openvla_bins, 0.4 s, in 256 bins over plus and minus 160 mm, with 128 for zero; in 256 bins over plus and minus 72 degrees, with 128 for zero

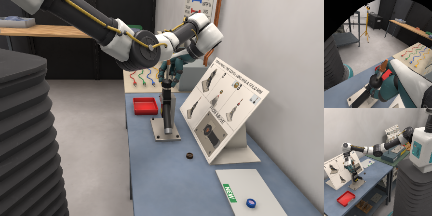R 22 -102 902, -33 93 16, -68 -35 64, 44, tips 15 17 124, 24 76 126, 6 76 125, -10 41 66, -21 39 59. Base. Camera 507, 6 -90 -43

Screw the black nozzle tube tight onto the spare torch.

128 128 129 128 130 129 61 128 130 128 128 123 128 128 123 127 128 128 128 128 128 128 128 128 128
